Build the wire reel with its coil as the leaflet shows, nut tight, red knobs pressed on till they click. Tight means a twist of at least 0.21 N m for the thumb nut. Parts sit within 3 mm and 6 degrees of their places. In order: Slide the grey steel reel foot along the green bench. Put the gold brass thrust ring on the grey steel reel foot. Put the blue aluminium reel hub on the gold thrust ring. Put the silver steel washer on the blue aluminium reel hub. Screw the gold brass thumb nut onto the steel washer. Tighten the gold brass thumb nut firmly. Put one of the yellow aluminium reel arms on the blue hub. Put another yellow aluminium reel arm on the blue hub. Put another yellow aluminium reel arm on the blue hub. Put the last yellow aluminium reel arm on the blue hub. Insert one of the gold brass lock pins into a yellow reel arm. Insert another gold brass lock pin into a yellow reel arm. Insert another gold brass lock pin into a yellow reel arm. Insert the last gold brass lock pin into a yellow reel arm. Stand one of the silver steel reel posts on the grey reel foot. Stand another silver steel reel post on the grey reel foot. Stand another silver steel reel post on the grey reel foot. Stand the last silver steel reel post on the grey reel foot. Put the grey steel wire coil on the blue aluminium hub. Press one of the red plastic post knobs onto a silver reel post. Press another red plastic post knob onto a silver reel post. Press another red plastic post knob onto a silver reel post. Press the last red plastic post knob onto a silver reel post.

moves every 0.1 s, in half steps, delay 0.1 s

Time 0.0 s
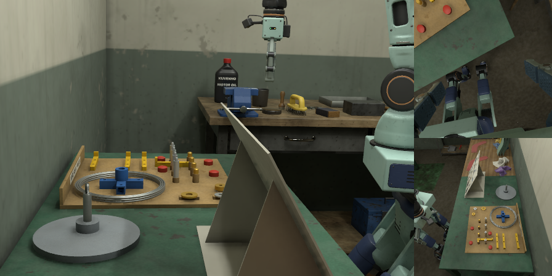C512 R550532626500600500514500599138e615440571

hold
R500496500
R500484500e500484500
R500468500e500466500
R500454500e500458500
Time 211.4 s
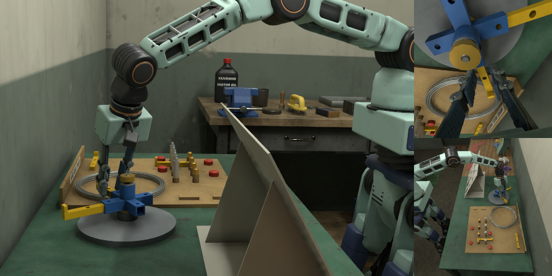C512 R452580504480593530418500443028e539481520

R501474503
R501468503
R501460504499502497500
R501456509499504497504
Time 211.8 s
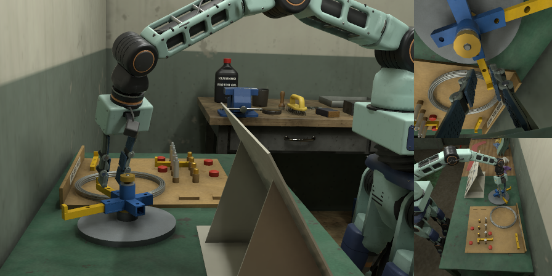C512 R452574504480593529417500444028e540478520

R502464520496510499500
R500472530494516500507
R497484539490524499500
R497490546488530498505
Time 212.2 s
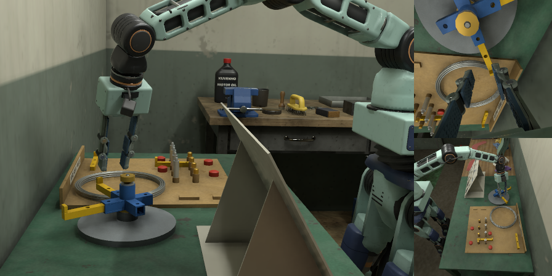C512 R453567508482594528414499449037e540473524

R498496548488532498500
R496496549488530498506
R496496549488530498500
R496496549488532498505
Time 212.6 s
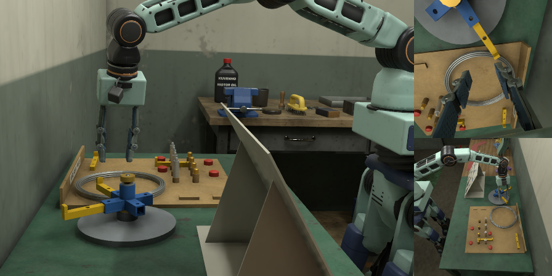C512 R452566518489597522405496470047e538472531

R498496548488532498500
R498496550490532499505
R496496549490532499500
R496498547488530498506
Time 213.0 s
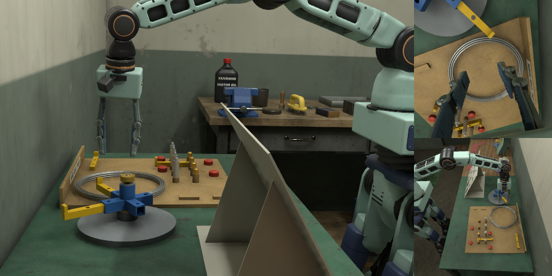C512 R451565530496599515400496498057e537472539

R496498547487530500500
R496496549487532500505
R496496547488532498500
R494498549488530498506
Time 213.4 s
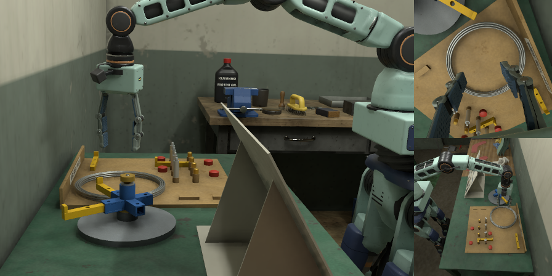C512 R450564539498600507402497519068e536473547

R490500547489530502500
R489502551489530507508
R488506549489530509500
R483506549490530511509
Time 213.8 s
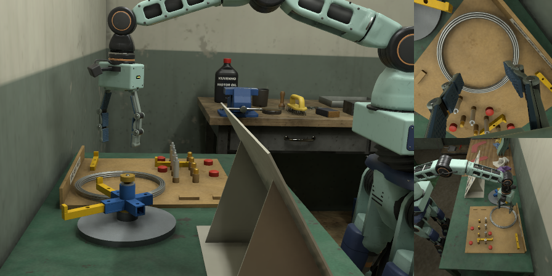C512 R448564551497600498410498543081e535473556

R481508549490530511500
R482510551490530511508
R481510550489528513500
R481508549489528513508
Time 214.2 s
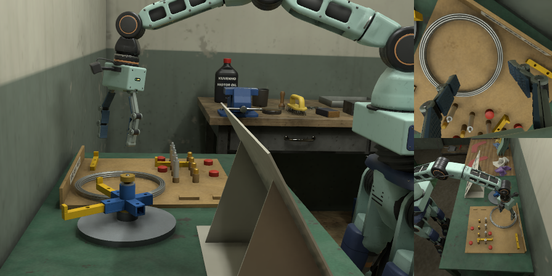C512 R444566562487599491423495563095e537471564

R481508549490530511500
R481508550492530512509
R481510549491530514500
R481508549489528513509
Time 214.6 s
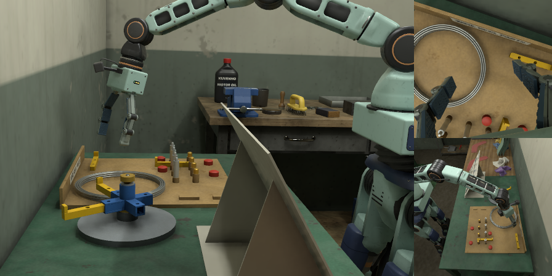C512 R440568573476596488439494579109e539471571

R481508549490528511500
R481510549490530511508
R482510547491530514500
R481510549491528514508
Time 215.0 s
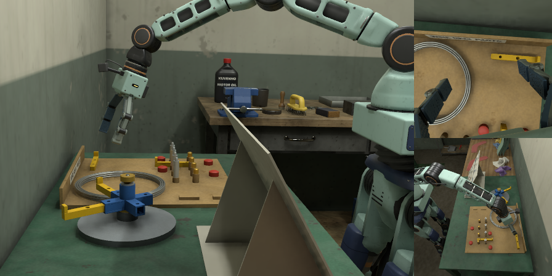C512 R436570584465593487459497591123e540471577

R478516545492526512500
R475524542492526510505
R476530532495520509500
R476532526497516508500
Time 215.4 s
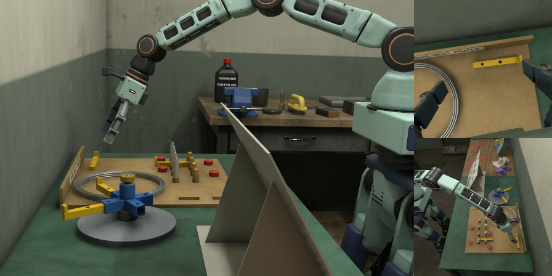C512 R431574593455589490478500597133e540474582

R478532520500512506500
R480530514501510504503
R486522510501508504500
R489516507
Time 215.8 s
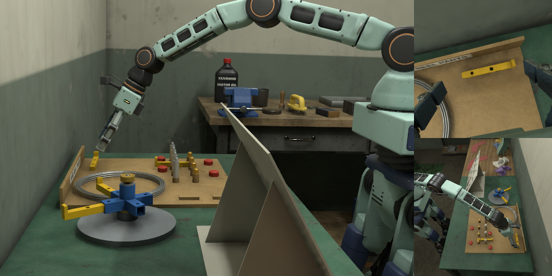C512 R426581597451587493486500599136e538482582

R496508505499502502500
hold
hold
hold
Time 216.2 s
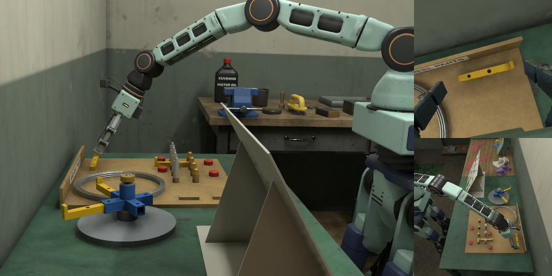C512 R425582598450586494488500599136e538484583

R498504499
R496508501
R494512500
R494516498
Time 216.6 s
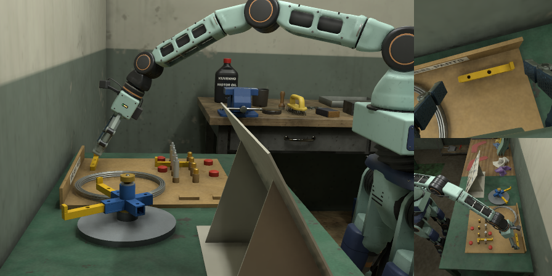C512 R425583598450586494488500599136e537485583

R494520498
R492522499500500500497
R491524501
R491522501
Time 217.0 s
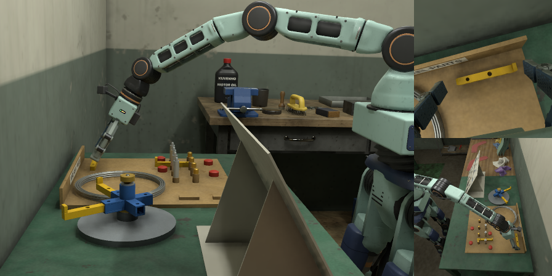C512 R423587598450586494488500599135e536490582

R491518501
R492516499
R494514498
R496508499
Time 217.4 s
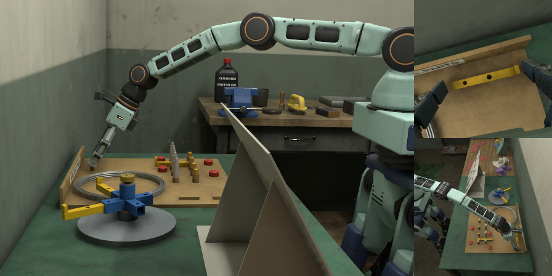C512 R422591598450586494488500599133e535497581

R498504499
hold
hold
R500500500500500500489
hold
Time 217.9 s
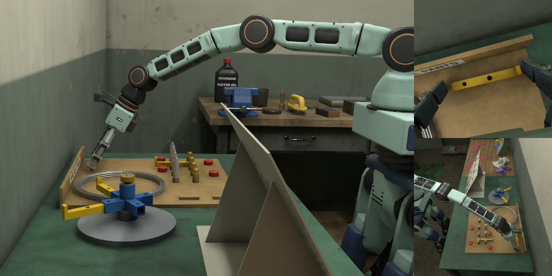C512 R421593598450586494488500599133e535499581

hold
hold
R500500500500500500488
hold
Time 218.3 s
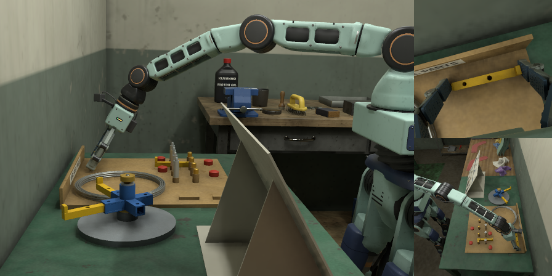C512 R421593598450586494488500599122e535499581

hold
hold
R500500500500500500492
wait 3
R502496501
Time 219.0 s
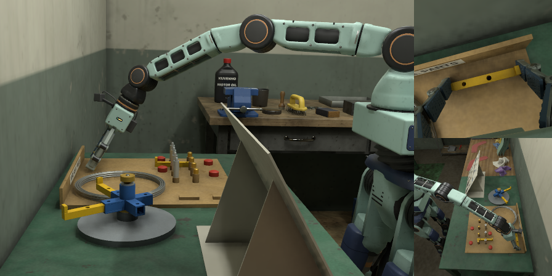C512 R421593598450586494488500599116e535499581

R506492500
R514488503
R520488503
R528492503
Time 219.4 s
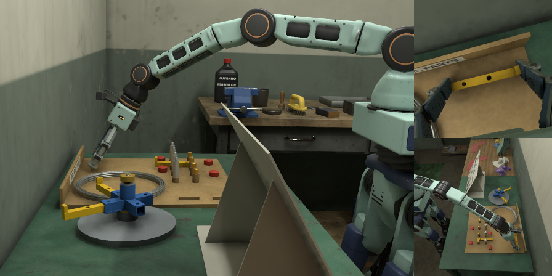C512 R423591598450586494488500599116e536495582

R537496504
R543498504501498498500
R547498505
R549500504
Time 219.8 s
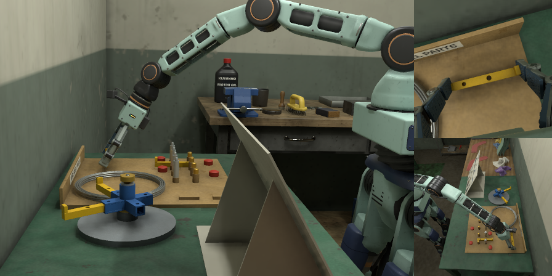C512 R431590599450586494487499599116e539484585

R549500504
R547500504
R547500505
R543500504
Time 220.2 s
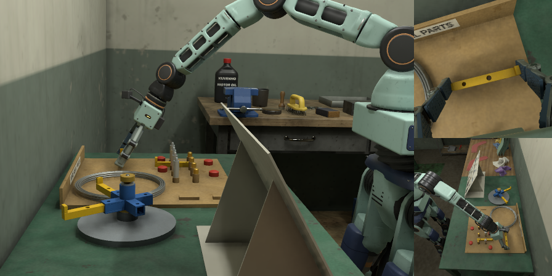C512 R442590600450586494487499599116e543475589

R540502505
R532504505
R525508502
R516510501
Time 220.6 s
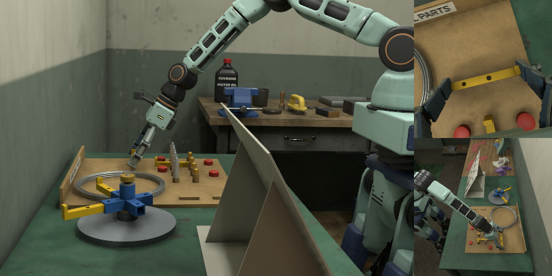C512 R449591601450586494487499599116e548470593

R510510501
R504506501
R502504501
hold
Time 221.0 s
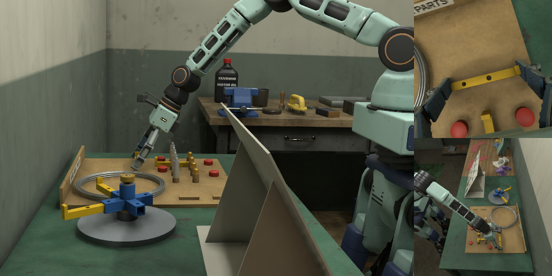C512 R452592601450587494487500599116e548470595

hold
R500500500500500500514
R500500500500500500517
hold
hold
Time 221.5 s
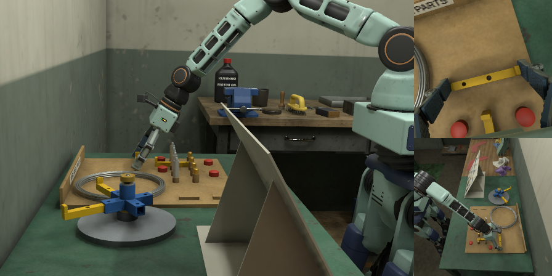C512 R452593601450586494487500599126e549470595

hold
hold
hold
R500492500501500498500
R502484501501500496500
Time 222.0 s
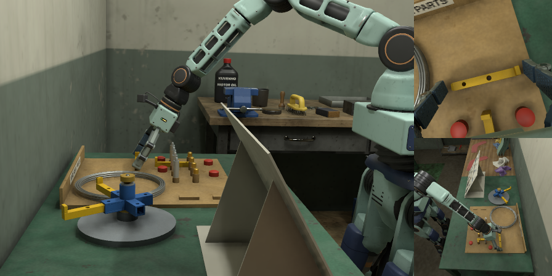C512 R452593601450587494487500599133e548470595

R503474499500500494500
R504470499501500490503
R504462501502496488500
R504462499503492486489
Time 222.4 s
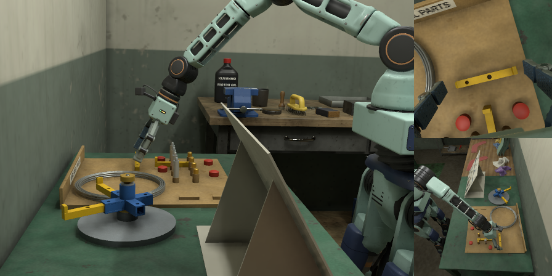C512 R452587601455589494487500599136e548466591

R503470503505484487500
R502484501506474487478
R501494503506468487500
R502494501506466489485
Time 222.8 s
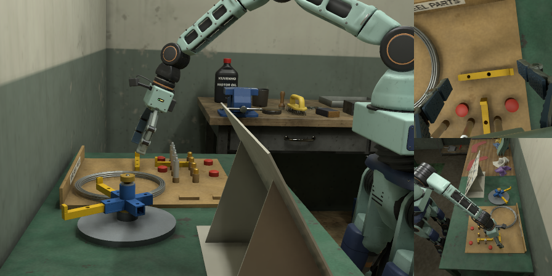C512 R453581601464593492475498597120e548465588

R500494500506468489500
R500494500506468489487
R500494500506466489500
R501494503506466489488
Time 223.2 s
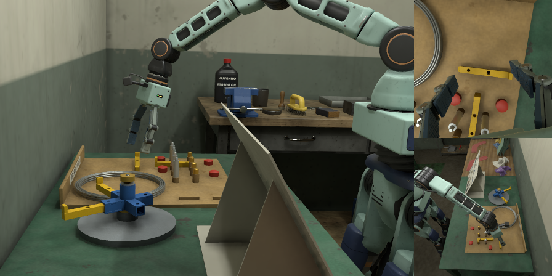C512 R453580601476596488448497586096e545470589

R500494500506468489500
R500496500506466489488
R500496500505466491500
R500498500507468492488
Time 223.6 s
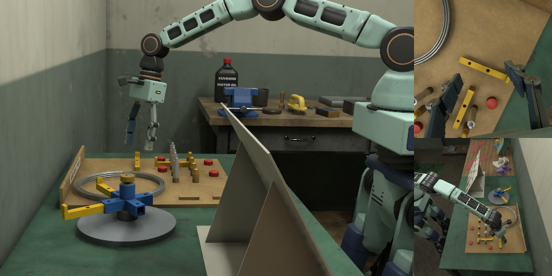C512 R454578602485598488430499572082e542476588

R500500500508466494500
R500502500508466496489
R500502500507464498500
R500502500505464498490
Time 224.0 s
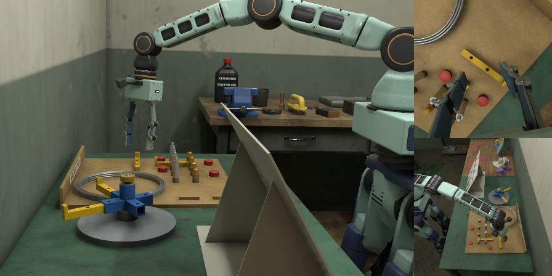C512 R454578602493599491413499548062e540482587

R500504500505466498500
R499504502507466498489
R500504500507466498500
R500502500507466498489
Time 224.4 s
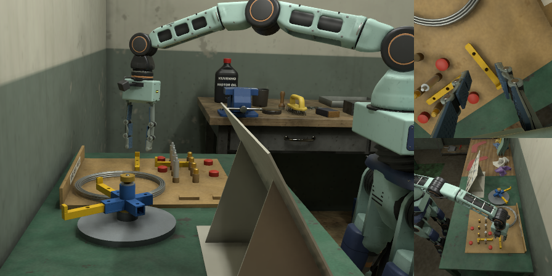C512 R454579602497600494403499523045e538486585

R500502500507466498500
R500502500506468500493
R500504500504472499500
R499502502504478499500
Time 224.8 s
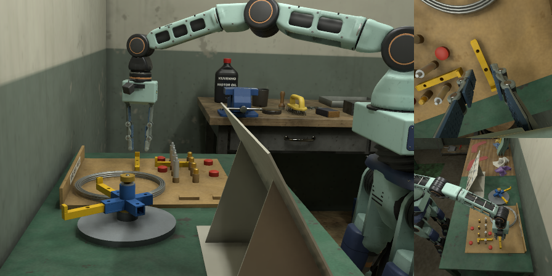C512 R454580602499600498400499499032e537487584

R500502500503484499500
R500500500503488499500
R500500500
R500502500500498500503
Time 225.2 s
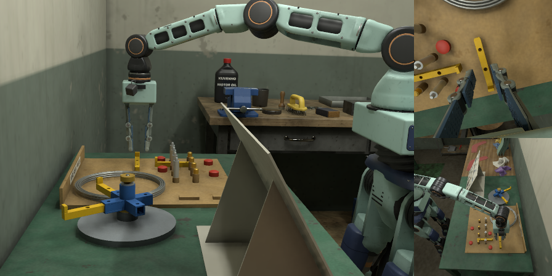C512 R454580602500600500401500487032e537488583

hold
R500500500500500500497
hold
hold
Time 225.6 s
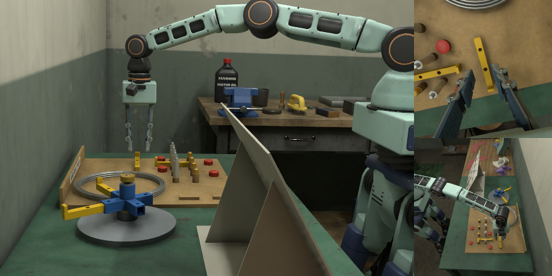C512 R454580602500600500401500487032e537488583

hold
R500504500
R500510500
R500516500
R498522499500500500497
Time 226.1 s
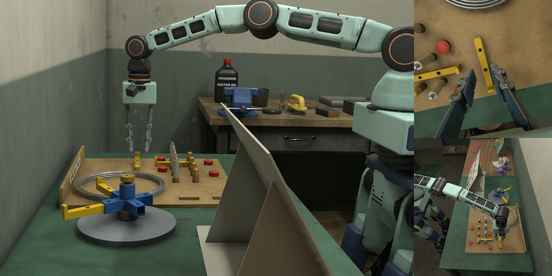C512 R454580602500600500401500487030e537489583

R496526501
R496530501
R498528499
R498522499
